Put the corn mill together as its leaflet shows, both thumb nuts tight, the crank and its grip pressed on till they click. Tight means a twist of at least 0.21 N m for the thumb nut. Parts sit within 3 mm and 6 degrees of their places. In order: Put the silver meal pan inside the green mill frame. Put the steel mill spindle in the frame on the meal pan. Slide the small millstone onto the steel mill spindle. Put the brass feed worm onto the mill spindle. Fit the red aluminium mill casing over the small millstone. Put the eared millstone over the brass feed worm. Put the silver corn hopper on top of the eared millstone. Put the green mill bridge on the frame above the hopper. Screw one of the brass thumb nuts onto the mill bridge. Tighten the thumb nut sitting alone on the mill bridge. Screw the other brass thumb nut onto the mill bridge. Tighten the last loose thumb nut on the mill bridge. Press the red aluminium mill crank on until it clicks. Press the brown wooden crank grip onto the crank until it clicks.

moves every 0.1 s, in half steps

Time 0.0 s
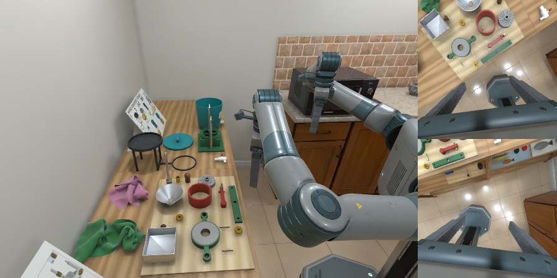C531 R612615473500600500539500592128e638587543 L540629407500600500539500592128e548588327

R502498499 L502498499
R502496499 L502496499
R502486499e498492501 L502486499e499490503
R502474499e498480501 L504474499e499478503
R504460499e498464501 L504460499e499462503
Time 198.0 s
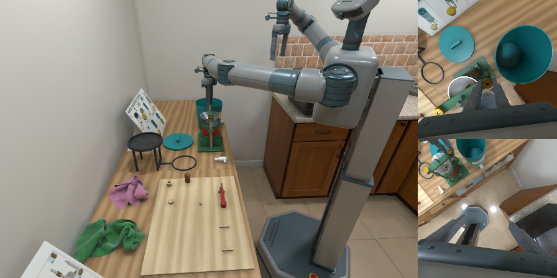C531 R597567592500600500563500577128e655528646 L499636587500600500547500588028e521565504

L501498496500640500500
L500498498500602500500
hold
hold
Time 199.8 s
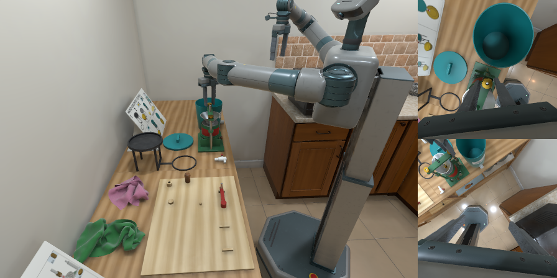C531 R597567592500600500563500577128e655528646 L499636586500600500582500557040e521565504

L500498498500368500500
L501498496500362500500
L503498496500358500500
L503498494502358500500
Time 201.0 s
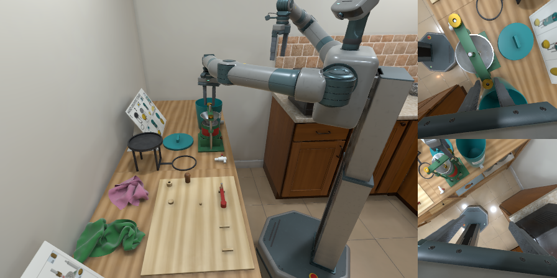C531 R597567592500600500563500577128e655528646 L499636586500600499401500517040e521564504

L501498496502356500500
L501498496500356500500
L502498498500356500500
L502498498500358500500
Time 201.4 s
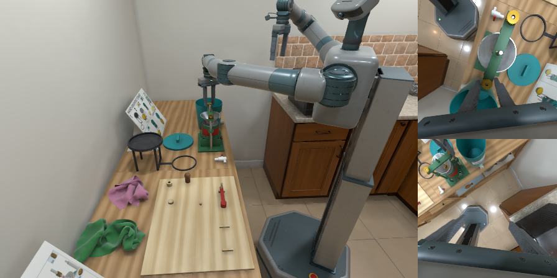C531 R597567592500600500563500577128e655528646 L498636586500600499420500440040e521564504

L503498496500358500500
L503498496500358500500
L501498496500356500500
L501498496500356502500
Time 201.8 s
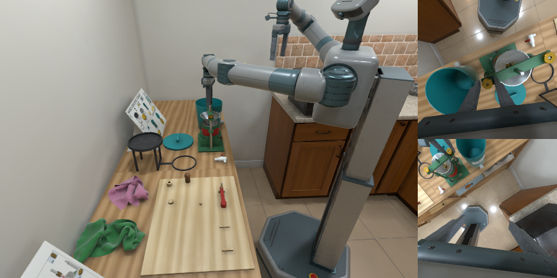C531 R597567592500600500563500577128e655528646 L499636587501600500487500401040e521564504

L501496496500356502500
L503496496500356502500
L503496496502360500500
L503498494502394500500
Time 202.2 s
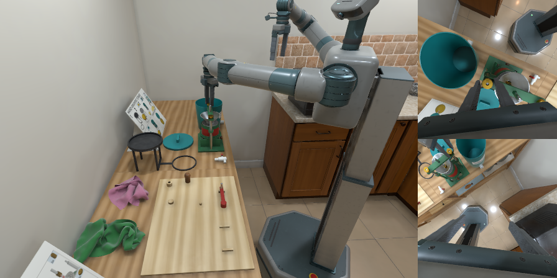C531 R597567592500600500563500577128e655528646 L499636587500600500563500422040e521563504

L501498494500436500500
hold
hold
hold
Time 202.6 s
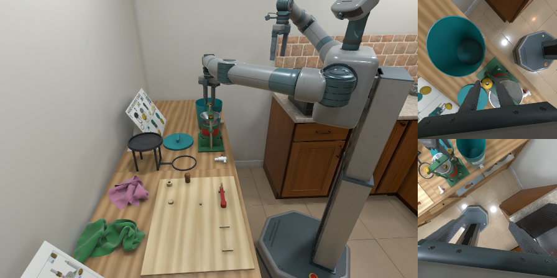C531 R597567592500600500563500577128e655528646 L498636586500600500582500442040e521563504

hold
L501498496502546500460
L501498496502590500500
L501498496500624500500
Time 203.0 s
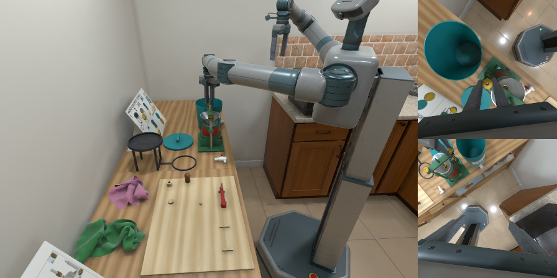C531 R597567592500600500563500577128e655528646 L498636587500600500569500427028e521563504

L501498496500638500500
L501498496500642500500
L501498496500644500500
L501498496500642500500
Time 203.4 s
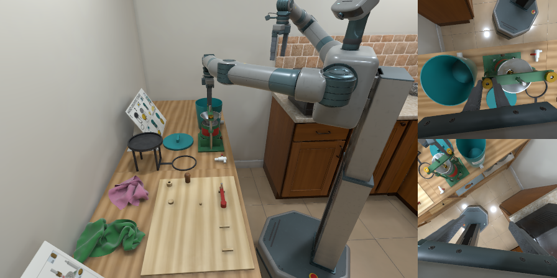C531 R597567592500600500563500577128e655528646 L498636587500600500498500400028e521564504

L501498496500642500500
L503498496500644500500
L503500496500644500500
L503500496500644500500
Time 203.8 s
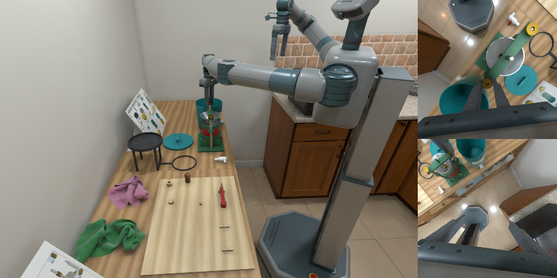C531 R597567592500600500563500577128e655528646 L498636587500600500426500432028e521564504

L501500496500644500500
L501500496500644500500
L503500496500642500500
L503500496500642500500
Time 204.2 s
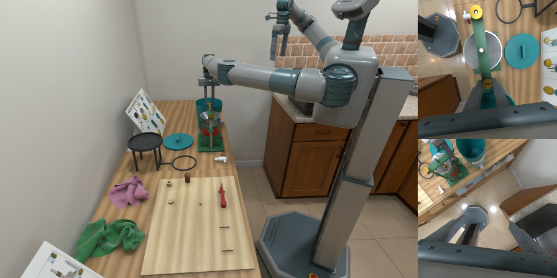C531 R597567592500600500563500577128e655528646 L498636587500600500400500506028e521564504

L503500496500644500500
L503500496500644500500
L503500496500644500500
L503500496500644500500
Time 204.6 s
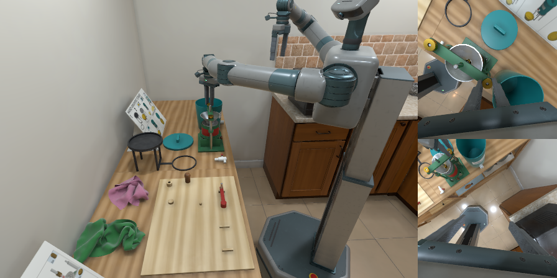C531 R597567592500600500563500577128e655528646 L498636587500600500435500576028e521564504

L501500496500644500500
L501500496500644500500
L503500496500642500500
L503500494500642500500
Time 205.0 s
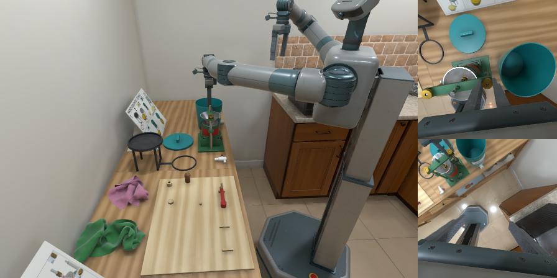C531 R597567592500600500563500577128e655528646 L499636587500600500510500599028e521565504

L503500494500644500500
L503500494500644500500
L501500494500636500500
L501500494500598500500
